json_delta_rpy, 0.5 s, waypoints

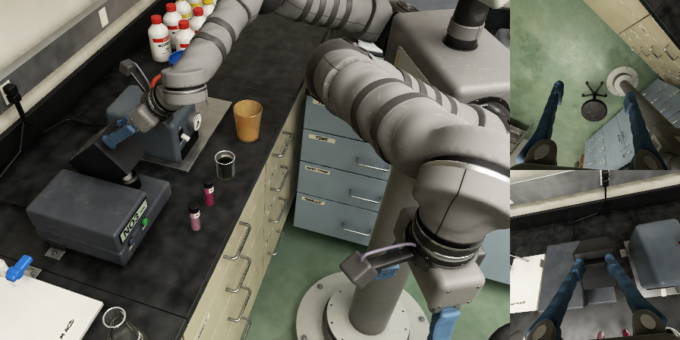R 747 -58 232, 65 -35 -68, -48 -88 0, 42. L 351 531 366, 0 0 -100, 0 -100 0, 124. Camera 579 767 890, -12 -70 -70, -99 17 1

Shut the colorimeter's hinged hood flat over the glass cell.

{"right": {"position": {"x": -74.1, "y": 40.1, "z": -67.8}, "rotation": {"roll": 1.9, "pitch": 3.5, "yaw": 0.2}, "grip": 0.29}, "left": {"position": {"x": 0.2, "y": -0.3, "z": 0.1}, "rotation": {"roll": 0.1, "pitch": 0.0, "yaw": 0.0}}}
